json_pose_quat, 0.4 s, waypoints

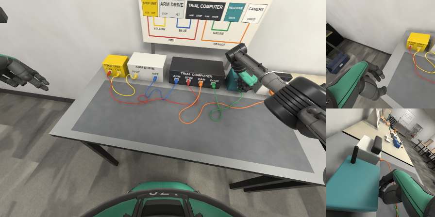R 601 -420 52, 9 -6 -99, -45 -89 1, 0, tips 12 45 122, 25 61 128, 6 58 128, -10 43 56, -22 42 51. L 421 400 240, 4 -32 -95, -69 -69 21, 20, tips 15 -29 124, 24 -64 126, 6 -64 125, -10 -40 66, -21 -39 60. Base. Head 0 49. Camera 111 0 527, 60 0 -80, 0 -100 0
{"right": {"position": [0.601, -0.420, 0.052], "rotation": [0.018, 0.972, -0.229, 0.051], "gripper": 0.000, "thumb": [0.012, 0.045, 0.122], "index": [0.025, 0.061, 0.128], "middle": [0.006, 0.058, 0.128], "ring": [-0.010, 0.043, 0.056], "little": [-0.022, 0.042, 0.051]}, "left": {"position": [0.421, 0.400, 0.240], "rotation": [0.146, 0.916, -0.365, 0.078], "gripper": 0.020, "thumb": [0.015, -0.029, 0.124], "index": [0.024, -0.064, 0.126], "middle": [0.006, -0.064, 0.125], "ring": [-0.010, -0.040, 0.066], "little": [-0.021, -0.039, 0.060]}, "base": [0.000, 0.000, 0.000], "head": [-0.001, 0.848]}

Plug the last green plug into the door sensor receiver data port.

{"right": {"position": [0.597, -0.422, 0.051], "rotation": [0.015, 0.973, -0.224, 0.057], "thumb": [0.018, 0.064, 0.113], "index": [0.021, 0.040, 0.120], "middle": [0.005, 0.041, 0.119], "ring": [-0.010, 0.042, 0.056], "little": [-0.021, 0.041, 0.052]}, "left": {"position": [0.424, 0.400, 0.239], "rotation": [0.146, 0.916, -0.365, 0.077], "thumb": [0.015, -0.029, 0.125]}, "head": [-0.002, 0.847]}
